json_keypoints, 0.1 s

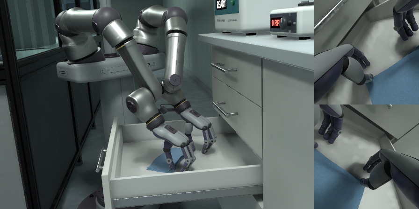R 615 -152 494, 0 0 -100, 88 47 0, 28, tips 16 29 137, 24 74 138, 6 74 138, -14 75 134. L 549 3 495, -1 1 -100, -93 -37 0, 28, tips 16 -29 137, 24 -74 138, 6 -74 138, -14 -74 134. Camera 1449 -838 960, -78 58 -23, 61 79 -7
{"right": {"points": [615.2, -151.6, 614.1, 593.4, -163.0, 494.1, 636.1, -140.1, 494.0], "thumb": [16.3, 28.9, 137.0], "index": [24.5, 73.6, 138.3], "middle": [5.5, 74.0, 138.1], "ring": [-13.9, 74.7, 133.8]}, "left": {"points": [550.1, 2.0, 614.6, 526.9, -6.3, 494.7, 572.0, 11.6, 494.5], "thumb": [16.5, -28.7, 137.0], "index": [24.5, -73.8, 138.3], "middle": [5.5, -73.6, 137.7], "ring": [-13.9, -74.1, 133.6]}}

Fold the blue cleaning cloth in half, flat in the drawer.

{"right": {"points": [620.5, -149.4, 629.1, 599.1, -160.8, 509.1, 641.8, -138.0, 509.1], "thumb": [16.2, 29.1, 137.0], "index": [25.0, 73.6, 138.5], "middle": [5.5, 74.0, 138.0], "ring": [-14.3, 74.8, 133.8]}, "left": {"points": [555.4, 4.3, 629.6, 532.7, -4.2, 509.6, 577.6, 13.7, 509.6], "thumb": [16.6, -28.4, 137.3], "index": [24.9, -73.7, 138.3], "middle": [5.5, -73.6, 137.5], "ring": [-13.9, -73.5, 133.6]}}
